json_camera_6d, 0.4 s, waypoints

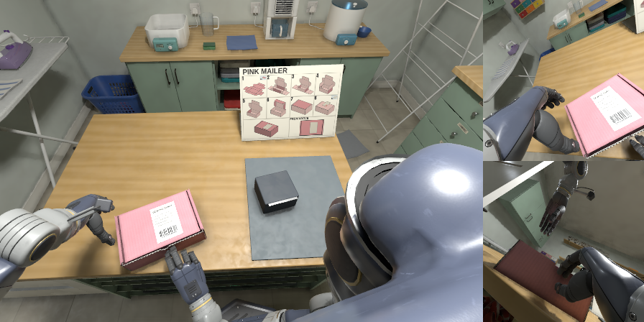R -195 275 655, -49 -37 79, -21 -83 -52, 15, tips 15 32 125, 23 62 125, 6 62 126, -10 40 66, -21 39 59. L -335 157 574, 13 61 78, 41 68 -60, 84, tips 15 3 124, 21 -96 126, 4 -96 125, -13 -96 122, -27 -96 107. Base. Head -32 52. Camera 1591, 0 -62 -79
{"right": {"position": [-0.195, 0.275, 0.655], "rotation": [-0.847, 0.418, -0.330, -0.207, -0.829, -0.519], "gripper": 0.015, "thumb": [0.015, 0.032, 0.125], "index": [0.023, 0.062, 0.125], "middle": [0.006, 0.062, 0.126], "ring": [-0.010, 0.040, 0.066], "little": [-0.021, 0.039, 0.059]}, "left": {"position": [-0.335, 0.157, 0.574], "rotation": [0.903, -0.400, 0.158, 0.409, 0.684, -0.604], "gripper": 0.084, "thumb": [0.015, 0.003, 0.124], "index": [0.021, -0.096, 0.126], "middle": [0.004, -0.096, 0.125], "ring": [-0.013, -0.096, 0.122], "little": [-0.027, -0.096, 0.107]}, "base": [0.000, 0.000, 0.000], "head": [-0.560, 0.906]}

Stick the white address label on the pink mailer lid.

{"right": {"position": [-0.208, 0.283, 0.652], "rotation": [-0.854, 0.409, -0.321, -0.217, -0.841, -0.495], "gripper": 0.015, "thumb": [0.015, 0.031, 0.125], "index": [0.023, 0.062, 0.125], "middle": [0.006, 0.062, 0.126], "ring": [-0.010, 0.040, 0.065], "little": [-0.021, 0.039, 0.059]}, "left": {"position": [-0.335, 0.157, 0.574], "rotation": [0.903, -0.400, 0.159, 0.409, 0.684, -0.604], "gripper": 0.084, "thumb": [0.015, 0.003, 0.124], "index": [0.021, -0.096, 0.126], "middle": [0.004, -0.096, 0.125], "ring": [-0.013, -0.097, 0.122], "little": [-0.028, -0.097, 0.106]}, "base": [0.000, 0.000, 0.000], "head": [-0.559, 0.906]}
